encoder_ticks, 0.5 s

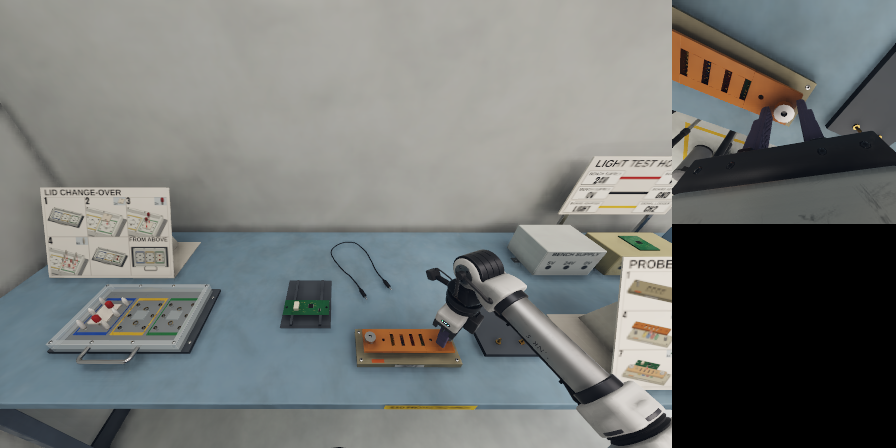R joints 96 83 -86 118 -94 97 161, 582 -259 60, 0 0 -100, 65 -76 0, 35. Torso joints 680. Base. Camera 258 2 609, 82 2 -57, 2 -100 0
3140,2998,1075,3396,981,3154,3882,35,680,0,0,2048

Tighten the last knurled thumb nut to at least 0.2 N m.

3142,3008,1073,3396,989,3146,3427,35,679,0,0,2048
